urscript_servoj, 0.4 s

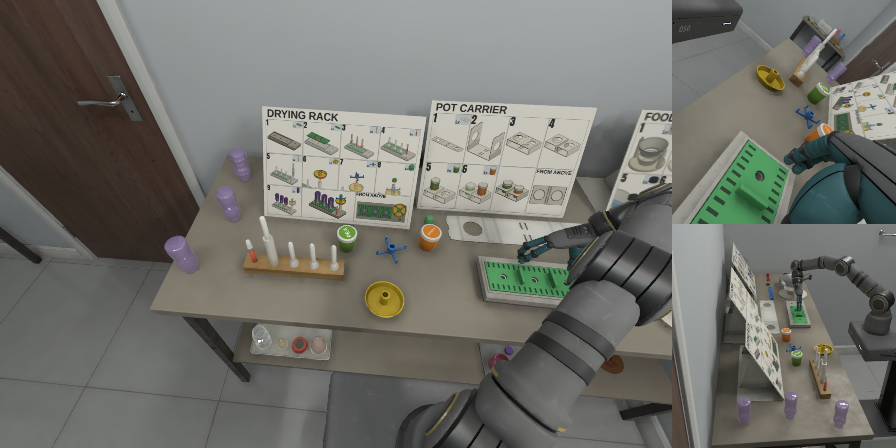R joints 41 52 -7 58 32 96 -130, 428 -266 104, -7 0 -100, 17 99 -1, 81, tips 13 -10 103, 18 89 104, 3 90 105. Torso joints 535. Base. Head 5 50. Camera 17 164 683, 64 6 -77, 9 -100 0
servoj([0.7151, 0.9156, -0.1259, 1.0187, 0.5590, 1.6724, -2.2655])
rq_move(0)
set_thumb([0.013, -0.010, 0.103])
set_index([0.018, 0.089, 0.104])
set_middle([0.003, 0.090, 0.105])
set_torso([0.535])
set_base([0.000, 0.000, 0.0000])
set_head([0.0873, 0.8728])

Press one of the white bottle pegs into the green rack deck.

servoj([0.7198, 0.7606, -0.1359, 1.2059, 0.6164, 1.5764, -2.1857])
set_thumb([0.013, -0.011, 0.103])
set_base([0.000, 0.000, 0.0006])
set_head([0.0871, 0.8744])
